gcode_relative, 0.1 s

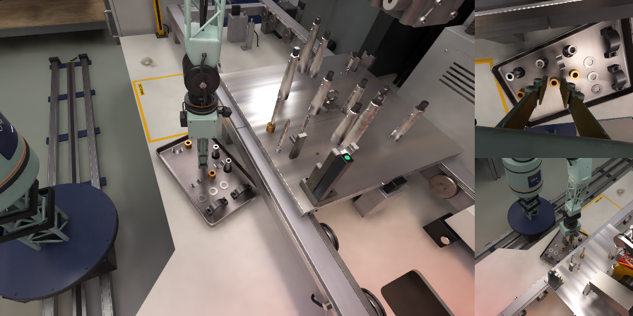R 626 -113 46, -1 0 -100, -27 -96 0, 36. Base. Camera 473 -614 727, 31 53 -79, 91 -39 9

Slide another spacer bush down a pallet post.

G91 G1 X0.0 Y-0.1 Z-1.6
